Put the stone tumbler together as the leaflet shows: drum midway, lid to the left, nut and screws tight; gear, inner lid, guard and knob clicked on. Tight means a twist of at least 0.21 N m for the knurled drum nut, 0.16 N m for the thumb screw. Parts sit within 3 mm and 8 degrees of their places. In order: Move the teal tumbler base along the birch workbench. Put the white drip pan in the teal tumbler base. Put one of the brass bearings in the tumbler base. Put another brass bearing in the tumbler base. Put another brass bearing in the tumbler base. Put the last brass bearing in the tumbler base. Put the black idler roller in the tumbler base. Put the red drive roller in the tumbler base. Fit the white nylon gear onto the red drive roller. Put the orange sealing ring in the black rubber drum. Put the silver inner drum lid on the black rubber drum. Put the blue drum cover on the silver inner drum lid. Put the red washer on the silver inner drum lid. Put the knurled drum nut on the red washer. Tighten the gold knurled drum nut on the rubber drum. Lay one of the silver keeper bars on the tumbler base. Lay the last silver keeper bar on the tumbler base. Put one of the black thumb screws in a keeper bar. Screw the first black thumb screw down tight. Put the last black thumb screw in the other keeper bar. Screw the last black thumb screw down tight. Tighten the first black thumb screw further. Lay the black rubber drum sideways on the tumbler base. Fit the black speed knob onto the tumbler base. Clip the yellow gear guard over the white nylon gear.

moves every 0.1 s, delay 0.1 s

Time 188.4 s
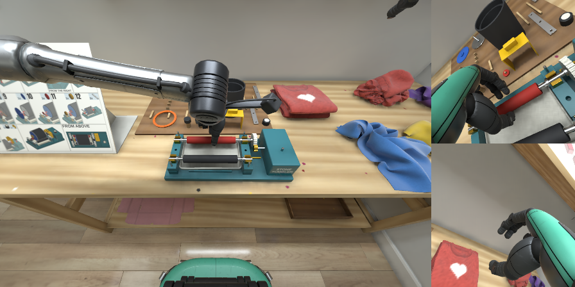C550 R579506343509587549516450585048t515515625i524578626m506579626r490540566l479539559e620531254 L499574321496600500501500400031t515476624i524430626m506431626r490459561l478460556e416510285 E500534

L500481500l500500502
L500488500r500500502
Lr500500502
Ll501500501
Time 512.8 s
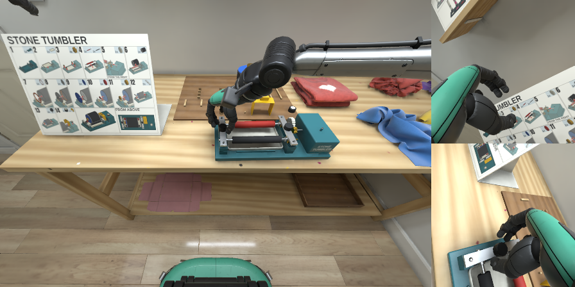C550 R503573328502600500415501553034t515522624i523571626m506572625r490541562l478540556e598518278 L416506343491587548515549414038t515480625i524427625m506427625r490460566l479461559e375516240 E500534

R501500501499452501500t500501500i501499500r500500502l500500502
R500500500499452500500r500500502e479519517
R499499500500464501500
R499499500500483501500l501500501
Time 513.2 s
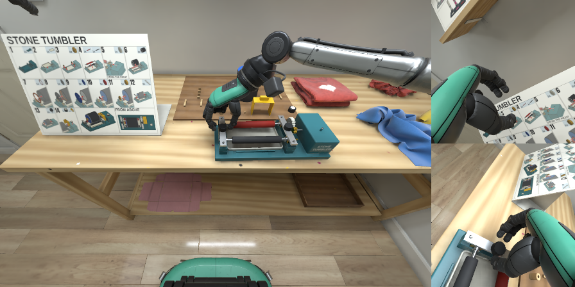C550 R503574329501600500400501498032t515523624i524570626m506570625r490540565l478540558e594525282 L416506343491587548515549414038t515480625i524427625m506427625r490460566l479461559e375516240 E500534

hold
Rt500501500i500498500m500499500
Rt500505500i500494500m500495500
hold
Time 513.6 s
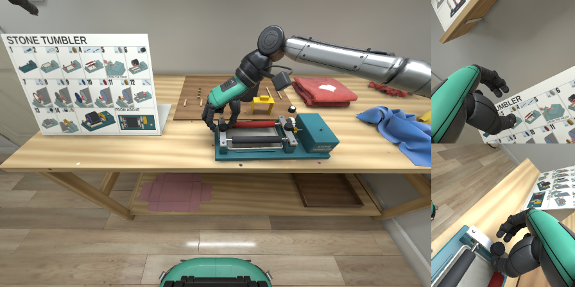C550 R503573329500600500401500483032t515523624i524569626m506570625r490540566l479540559e591526284 L416506343491587548515549414038t515480625i524427625m506427625r490460566l479461559e375516240 E500534

Rt500505500i500494500m500495500
Rt500499500i500494500m500495500
Rt500499500i500494500m500495500
Ri500494500m500495500
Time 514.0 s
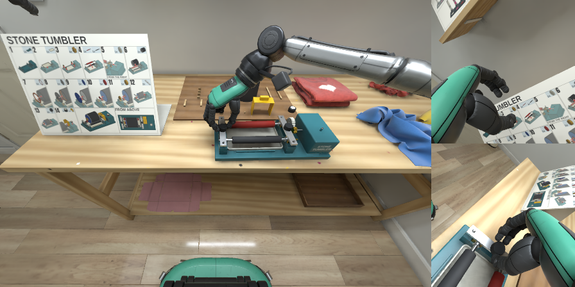C550 R503573329500600500401500483022t515525625i524561626m506563625r490540566l479540559e591526283 L416506343491587548515549414038t515480625i524427625m506427625r490460566l479461559e375516240 E500534

Ri499499500m500495500
Rm500495500
R501500500500515500500
R501500500500536499500t501511498i499492498m500497498r500500499e520484485
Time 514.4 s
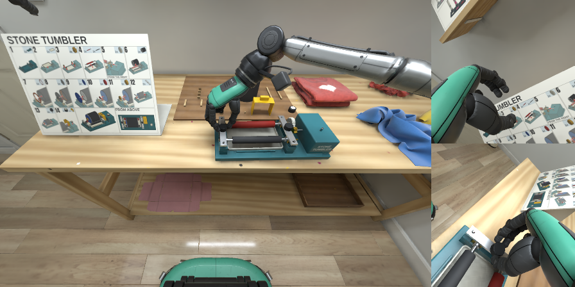C550 R503573329500600500401500484020t515524625i524560626m506558626r490540566l479540559e593526283 L416506343491587548515549414038t515480625i524427625m506427625r490460566l479461559e375516240 E500534

R501500499500548500500t501520495i499488496m500494496r500500497l500500498e520472482
R500499499500549501500t503527491i498485494m499489493
R500499499501541501500i497486495m499488494r500500497l500500497
R500499499501524501500m499487494r500500497e501482494
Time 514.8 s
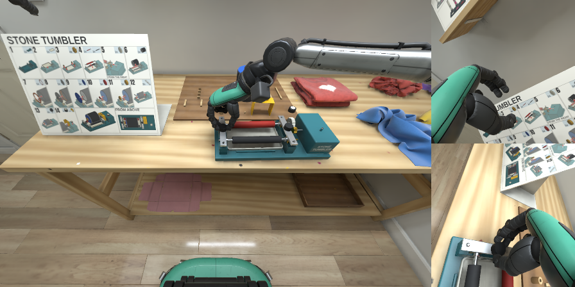C550 R503574329501600500408501538016t512527624i525557626m506559625r490540564l479540558e598517278 L416506344491587548515549414038t515480625i524427625m506427625r490460566l479461559e375516240 E500534

Rt506524492r500500497l501501498
R499499498500502500500t507524492r500500497l501501498
hold
Rr500501497l500500498
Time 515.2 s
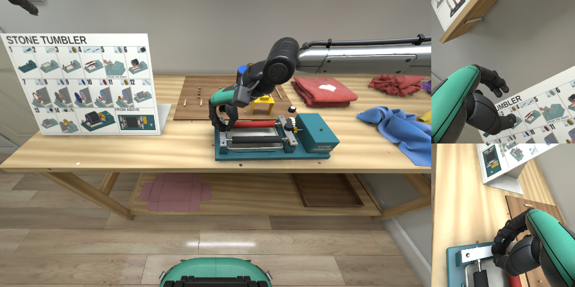C550 R503574329500600501418500557016t512527624i524557626m505558625r490540560l479541555e598513276 L416506343491587548515549414038t515480625i524427625m506427625r490460566l479461559e375516240 E500534

hold
R499499498500512500500r500501498l500500498
R499499498499529500500
R499499498499542500500t507524492r499501499l500501498
